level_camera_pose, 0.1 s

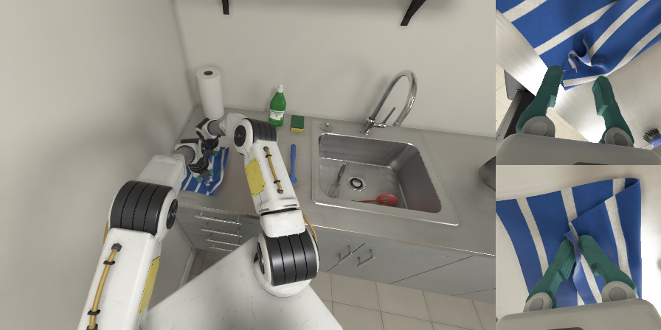R -156 725 635, -2 97 23, 100 4 -7, 1. L -165 671 472, 3 98 18, 83 -12 54, 35. Camera 1657, 0 79 62, 100 0 0
R461681409498597523600504493001 L459668368503598518583488554035

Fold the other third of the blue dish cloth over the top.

R461681409498597523600504493000 L459668367503599517573486567035
